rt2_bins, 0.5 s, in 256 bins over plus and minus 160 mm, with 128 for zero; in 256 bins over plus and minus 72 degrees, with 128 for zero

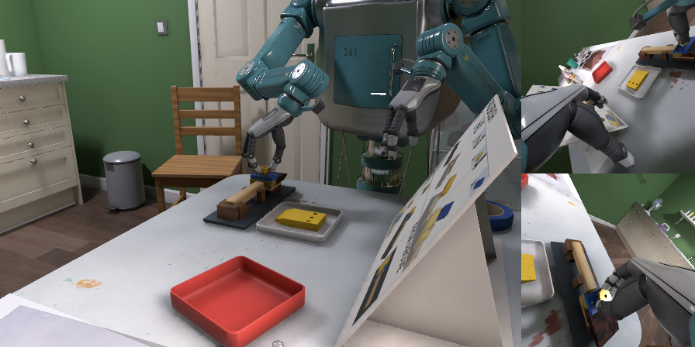R 494 -46 819, 0 0 -100, 77 -64 0, 20, tips 15 30 123, 21 65 125, 4 66 124. L 388 232 891, 0 0 -100, -100 0 0, 96, tips 15 12 123, 21 -106 124, 4 -106 125. Base. Camera 1188 586 1098, -70 -65 -30, -68 73 -2

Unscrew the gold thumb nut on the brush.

0 127 127 128 128 128 179 244 128 131 127 128 126 128 128 126 128 128 128 128 128 128 128 0 128 128 128 128 128 128 128 128 128 128 128 128
